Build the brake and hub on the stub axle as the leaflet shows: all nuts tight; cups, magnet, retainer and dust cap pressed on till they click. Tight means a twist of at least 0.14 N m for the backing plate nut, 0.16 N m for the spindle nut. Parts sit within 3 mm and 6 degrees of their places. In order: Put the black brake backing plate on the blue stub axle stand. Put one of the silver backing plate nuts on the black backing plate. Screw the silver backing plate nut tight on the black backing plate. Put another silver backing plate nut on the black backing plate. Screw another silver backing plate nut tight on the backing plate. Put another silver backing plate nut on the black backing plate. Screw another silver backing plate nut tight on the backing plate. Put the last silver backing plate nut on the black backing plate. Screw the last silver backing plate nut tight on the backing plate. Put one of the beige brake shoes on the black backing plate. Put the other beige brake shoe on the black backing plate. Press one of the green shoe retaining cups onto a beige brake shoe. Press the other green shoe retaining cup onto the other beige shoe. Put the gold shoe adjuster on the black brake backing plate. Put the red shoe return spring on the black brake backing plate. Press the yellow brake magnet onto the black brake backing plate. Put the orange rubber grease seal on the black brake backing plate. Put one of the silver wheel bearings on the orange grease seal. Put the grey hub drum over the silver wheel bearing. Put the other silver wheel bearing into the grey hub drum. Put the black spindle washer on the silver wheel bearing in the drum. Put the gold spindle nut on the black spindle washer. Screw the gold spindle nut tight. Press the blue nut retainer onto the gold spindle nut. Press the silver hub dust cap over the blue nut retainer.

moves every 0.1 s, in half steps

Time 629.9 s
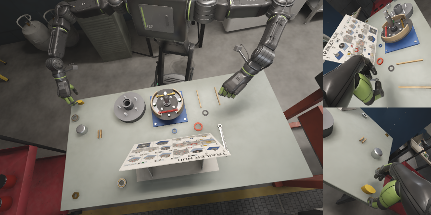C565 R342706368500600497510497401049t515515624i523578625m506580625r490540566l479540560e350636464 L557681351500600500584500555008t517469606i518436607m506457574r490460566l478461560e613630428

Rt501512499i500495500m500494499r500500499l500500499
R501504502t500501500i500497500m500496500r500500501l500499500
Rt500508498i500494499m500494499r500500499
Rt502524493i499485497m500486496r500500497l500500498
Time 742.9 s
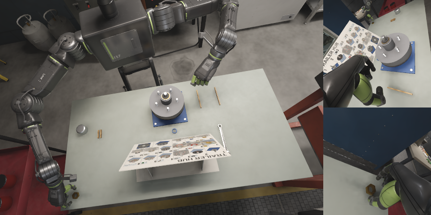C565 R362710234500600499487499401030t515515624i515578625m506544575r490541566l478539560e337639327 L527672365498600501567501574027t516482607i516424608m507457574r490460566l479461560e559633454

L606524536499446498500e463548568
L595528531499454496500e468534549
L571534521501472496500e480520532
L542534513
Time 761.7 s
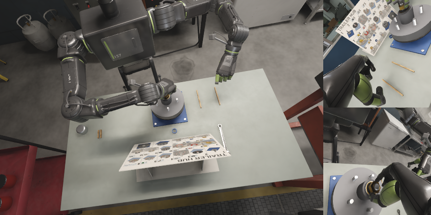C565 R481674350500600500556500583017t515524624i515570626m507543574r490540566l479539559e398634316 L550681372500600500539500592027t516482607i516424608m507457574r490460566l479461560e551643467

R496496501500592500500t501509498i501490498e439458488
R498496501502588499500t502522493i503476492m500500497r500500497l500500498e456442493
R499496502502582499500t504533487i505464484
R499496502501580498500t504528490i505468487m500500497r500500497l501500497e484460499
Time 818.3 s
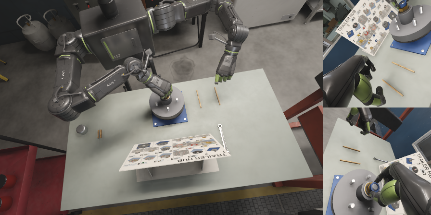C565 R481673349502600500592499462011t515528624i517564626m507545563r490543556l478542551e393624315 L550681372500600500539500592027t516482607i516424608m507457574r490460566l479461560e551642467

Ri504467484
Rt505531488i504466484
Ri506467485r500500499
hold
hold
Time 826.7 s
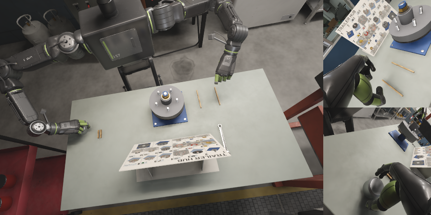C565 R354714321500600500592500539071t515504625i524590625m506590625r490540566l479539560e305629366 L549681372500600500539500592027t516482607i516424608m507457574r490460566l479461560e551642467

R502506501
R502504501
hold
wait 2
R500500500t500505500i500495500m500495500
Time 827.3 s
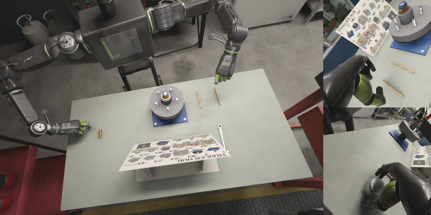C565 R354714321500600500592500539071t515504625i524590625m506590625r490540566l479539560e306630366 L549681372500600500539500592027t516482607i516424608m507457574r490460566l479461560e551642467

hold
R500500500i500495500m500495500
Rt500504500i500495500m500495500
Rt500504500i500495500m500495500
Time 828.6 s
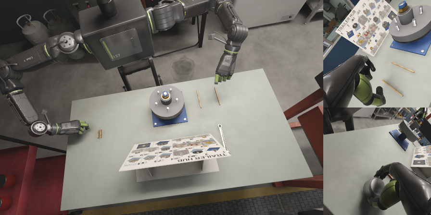C565 R354715321500600500592500538047t515515624i524577625m506577625r490540563l479539557e306630366 L549681372500600500539500592027t516482607i516424608m507457574r490460566l479461560e551642467

R500492500r500500497
R500486500r500500497l500500498
R500482500m500493499r500500497l500500498
R499480502
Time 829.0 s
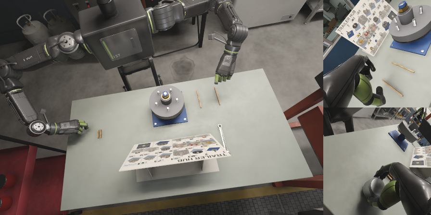C565 R354712321500600500592500539047t515515624i524577625m506577625r490540560l479540554e305629366 L549681372500600500539500592027t516482607i516424608m507457574r490460566l479461560e551642467

R499476502r500501497l500501498
R500472500
R500468500
R500468500r499501498l500501498
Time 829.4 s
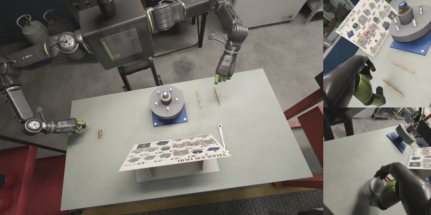C565 R354706321500600500592500538047t515515624i524577625m506577625r491541557l479541552e305628368 L549681372500600500539500592027t516482607i516424608m507457574r490460566l479461560e551642467

R502480501
hold
R500498500r500502499
hold
R502494501t501516498i499491499m500492498r500501500
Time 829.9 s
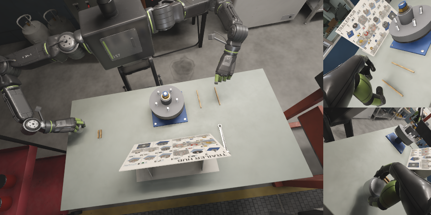C565 R354705321500600500592500539047t515515624i524577625m506577625r490543556l478541551e304628369 L549681372500600500539500592027t516482607i516424608m507457574r490460566l479461560e551642467

R517476505t502525496i499487498m500488497
R539458508t502526494i499486497m500487496
R571450515500504500500t502528494i499485497m500486496
R596452521500506500500
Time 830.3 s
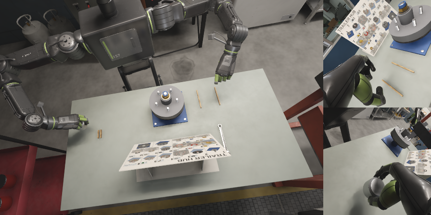C565 R365696323500600500593500537045t515515624i524576625m506576625r490543556l478541551e304627370 L549681372500600500539500592027t516482607i516424608m507457574r490460566l479461560e551642467

R610456523498508499500
R612460523499508498500
R610460523501506496500
R610460523501506496500
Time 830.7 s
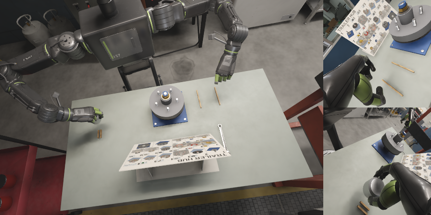C565 R389688329500600500595500533045t515515624i524576625m506576625r490543556l478541551e307629362 L549681372500600500539500592027t516482607i516424608m507457574r490460566l479461560e551642467

R611460525501508498500
R611460525501508498500e543506421
R611460525501508498500e553506416
R610460525501508498500e566504411
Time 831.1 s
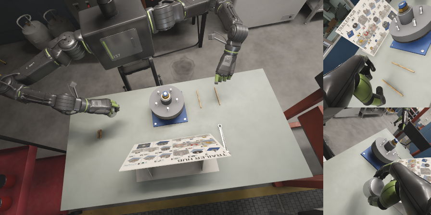C565 R413680334500600500596500527045t515515624i525576625m506576625r490543556l478541551e317632346 L549681372500600500539500592027t516482607i516424608m507457574r490460566l479461560e551642467

R610462525501508496500e577502412
R610460525501508496500e589494414
R609460527501506498500e598484417
R609460527501506498500
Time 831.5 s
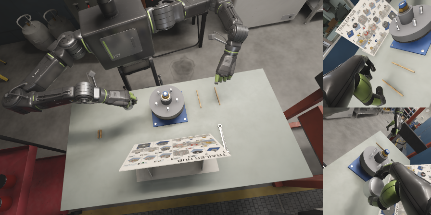C565 R437672340500600500597500522045t515515624i525576625m506576625r490543556l478541551e336630327 L550681372500600500539500592027t516482607i516424608m507457574r490460566l479461560e551641467

R609460527501508498500
R608458524501508498500
R605460526501508498500
R605460526501506498500e619466473
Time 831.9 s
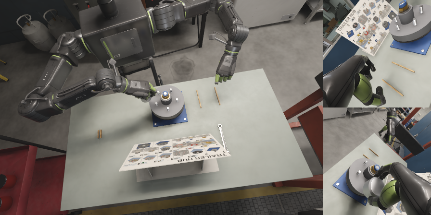C565 R461664345500600500599500517045t515515624i525576625m506576625r490543556l478541551e363625315 L550681372500600500539500592027t516482607i516424608m507457574r490460566l479461560e551642467

R601466524501506498500e613468484
R591476523501506498500e602472495
R568494518e575490500
R543510511e548504502
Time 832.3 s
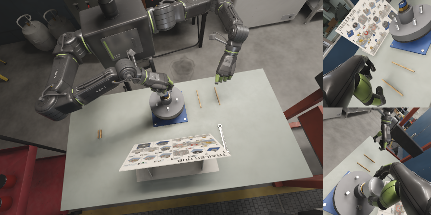C565 R480661350500600500599500514045t515515624i525576625m506576625r490543556l478542551e385619314 L550681372500600500539500592027t516482607i516424608m507457574r490460566l479461560e551642467

R518508503e523506501
Rt503528494
R496498501
hold
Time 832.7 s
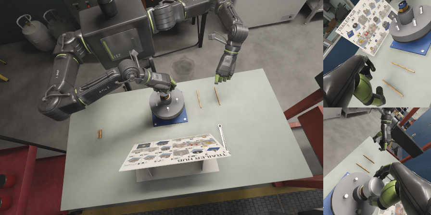C565 R481662350501600500599499513045t515515624i525576625m506576625r490543556l478541551e387620314 L550681372500600500539500592027t516482607i516424608m507457574r490460566l479461560e551642467

R498500501
R498510501498500499500
R498522499
R496522501498500499500
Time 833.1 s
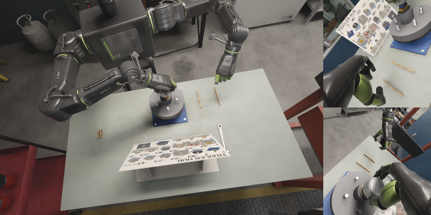C565 R481665349501600499599499514045t515515624i525576625m506576625r490543556l478542551e387622314 L550681372500600500539500592027t516482607i516424608m507457574r490460566l479461560e551642467

R496520501
R498518501
R498518501
R497518503
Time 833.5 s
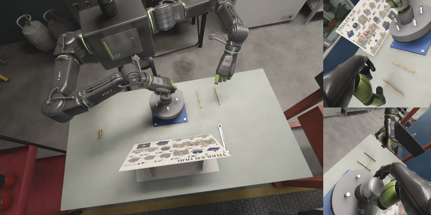C565 R481670349501600499599499514045t515515624i525576625m506576625r490543556l478541551e387624314 L550681372500600500539500592027t516482607i516424608m507457574r490460566l479461560e551642467

R497516503
R498510501
hold
hold
R498496501
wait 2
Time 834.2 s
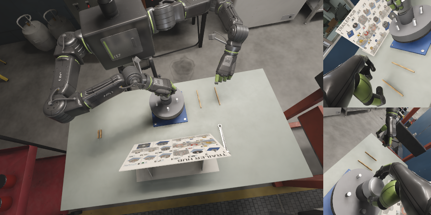C565 R481672349501600499599499514045t515515624i525576625m506576625r490543556l478541551e387626314 L550681372500600500539500592027t516482607i516424608m507457574r490460566l479461560e551642467

R495496503
hold
R495496503
hold
hold
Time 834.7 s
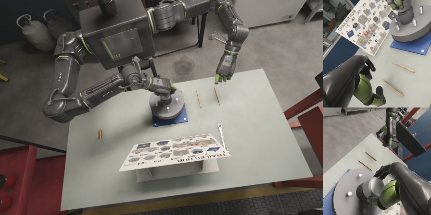C565 R481672350501600499599499514045t515515624i525576625m506576625r490543556l478541551e387626314 L550681372500600500539500592027t516482607i516424608m507457574r490460566l479461560e551642467

R500498500501500502500
R504500499501500504500
R502504501
R499506502499500502500
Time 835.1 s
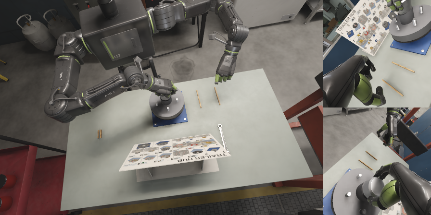C565 R481673349499600499599502514045t515515624i525576625m506576625r490543556l478541551e388626314 L550681372500600500539500592027t516482607i516424608m507457574r490460566l479461560e551642467

R498506501t504528494i497485497m500487497
R496506501
R496506501
R497506503
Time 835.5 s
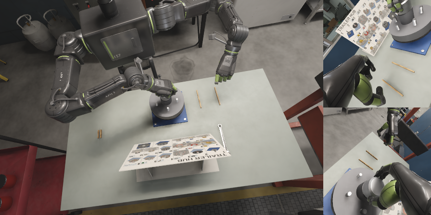C565 R482674349499600499599502514045t516515625i523576625m506575625r490543556l478541551e389627314 L550681372500600500539500592027t516482607i516424608m507457574r490460566l479461560e551642467

R497506503
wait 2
R496512501t503540488i498479495m500482494
R495516503t504545484i498476494m500479493
Rt504546483
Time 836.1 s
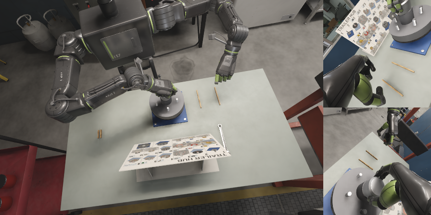C565 R482674349499600499599501513045t516515624i524576625m506575625r490543556l478541551e389627314 L550681372500600500539500592027t516482607i516424608m507457574r490460566l479461560e551642467

R495514503m499479492
Ri497475493
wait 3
R496516501
hold
hold
R496502501
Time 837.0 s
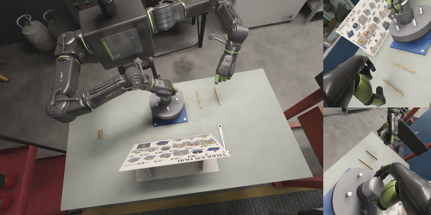C565 R482674349499600499599501514044t516516624i524576625m505575625r490543556l478541551e389627314 L550681372500600500539500592027t516482607i516424608m507457574r490460566l479461560e551642467

R495490503
R495488503
hold
R495490503
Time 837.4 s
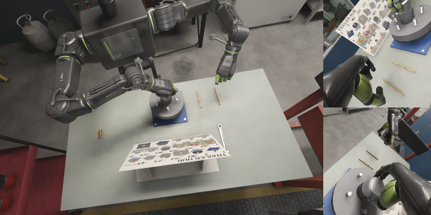C565 R482674349498600499599502514044t516516624i524576625m505575625r490543556l478541551e389627314 L550681372500600500539500592027t516482607i516424608m507457574r490460566l479461560e551642467

Rt503545484
Rt502535490i497481496m501483495
R498494501t501512498i499493499m500494499
R498498501t500499500i500501500m500501500
R495496503t500497500i501503500m500503500
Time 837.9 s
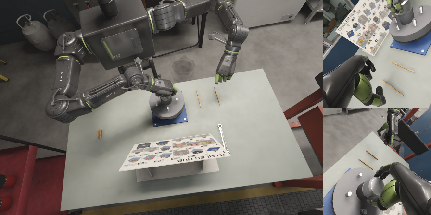C565 R481674349499600499599502514048t516514624i524578625m505577626r490543556l478541551e389627314 L550681372500600500539500592027t516482607i516424608m507457574r490460566l479461560e551642467

R496492501t500496500i500505500m500505500
R498474501t500486499i500514499m500514499r500498504l500500503
R498458501t500490500i499513500m501514499r500499504l500499503e502472501
R498450501t499495500i500505500m501506500r500498507l501498506e503462503
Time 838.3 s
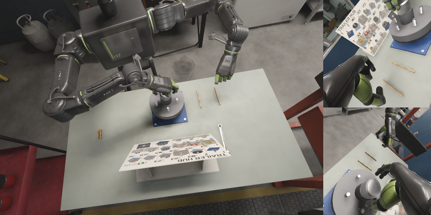C565 R481668349498600499599502514073t516503624i524592625m506591625r490542559l478541554e389624314 L550681372500600500539500592027t516482607i516424608m507457574r490460566l479461560e551642467

R498454501t499496500i500504500m501504500l500499503e505468504
R498484501t500494500i500504500m500504500r500500503e506492502
R494508500t500495500m500505500r500500502l500500502e500504500
R475486499r500500502e482496499
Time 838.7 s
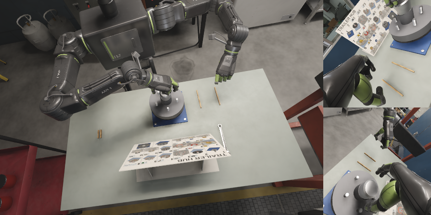C565 R481665349498600499599502514082t515498624i524595625m506595625r490541564l478540557e388621314 L550681372500600500539500592027t516482607i516424608m507457574r490460566l479461560e551642466

R453448496
R427446493r500500501l501500501
R409474491r500500501
R407486491l500500501
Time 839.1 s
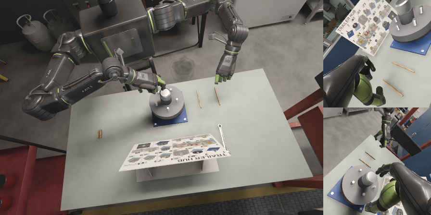C565 R465656347499600499599501514083t515498624i524595625m506596625r490540566l479540559e374618314 L550681372500600500539500592027t516482607i516424608m507457574r490460566l479461560e551642467

R415492491l500499501
R431494494499500502500
R449494497
R473496498
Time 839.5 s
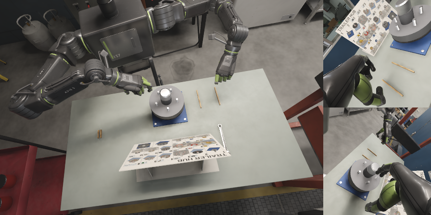C565 R452655346499600499599502513083t515498624i524595625m506596625r490540566l479539560e359619317 L550681372500600500539500592027t516482607i516424608m507457574r490460566l479461560e551642467

hold
R498500501
hold
hold
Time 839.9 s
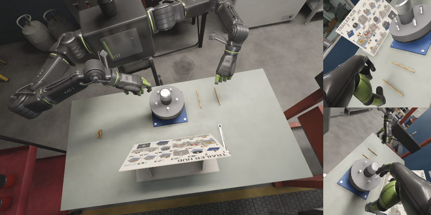C565 R452655346498600499599502514083t515498624i524595625m506596625r490540566l479539560e358620317 L550681372500600500539500592027t516482607i516424608m507457574r490460566l479461560e551642467

hold
hold
hold
hold
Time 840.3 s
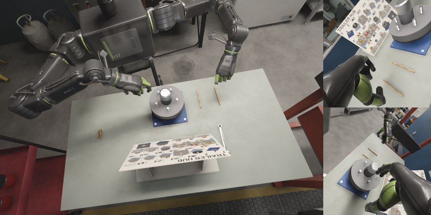C565 R452655346498600499599502514083t515498624i524595625m506596625r490540566l479539560e358620317 L550681372500600500539500592027t516482607i516424608m507457574r490460566l479461560e551642467

hold
hold
hold
hold
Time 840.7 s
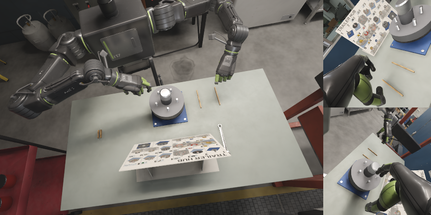C565 R452655346498600499599502514083t515498624i524595625m506596625r490540566l479539560e358620317 L550681372500600500539500592027t516482607i516424608m507457574r490460566l479461560e551642467

done
